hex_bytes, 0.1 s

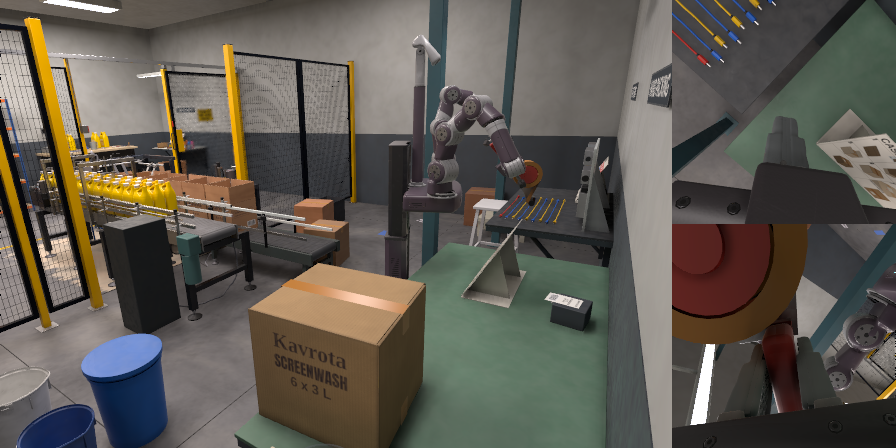R 705 245 1650, 29 4 96, -72 67 18, 26. L 887 303 2066, 34 94 0, 0 0 -100, 0. Base. Camera 806, -1 29 96, 100 3 0

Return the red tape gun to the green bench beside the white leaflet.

8D37EE81C8278AC7D4FFF8057FC805800800800FFF800800800
